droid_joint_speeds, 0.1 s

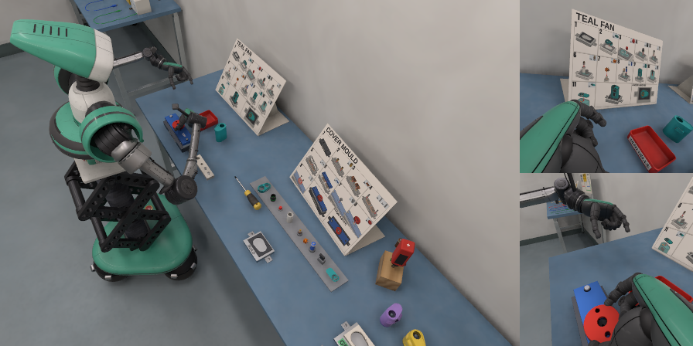R joints 36 36 -51 115 77 -58 15, 344 58 79, -48 44 -76, 66 75 2, 34, tips 15 12 124, 15 76 125, 6 45 62, -10 42 56, -22 42 51. L joints -3 56 8 106 106 -53 8, 462 264 123, -7 -81 -58, -100 9 0, 51, tips 16 -1 125, 15 -92 126, 6 -43 74, -10 -40 66, -21 -39 59. Torso joints 255. Base. Camera 6 -1195 1237, 34 54 -77, 85 -52 1

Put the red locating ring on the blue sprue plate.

[-0.01, 0.00, 0.00, -0.01, 0.00, 0.01, -0.01, 0.81, 0.000, 0.000, 0.000, 0.000, 0.000, 0.000, 0.000, 0.000, 0.000, 0.000, 0.000, 0.000, 0.000, 0.000, 0.000, 0.00, 0.00, 0.00, 0.00, 0.00, 0.00, 0.00, 0.46, 0.000, 0.000, 0.000, 0.000, 0.000, 0.000, 0.000, 0.000, 0.000, 0.000, 0.000, 0.000, 0.000, 0.000, 0.000, 0.000, 0.000, 0.000, 0.00]
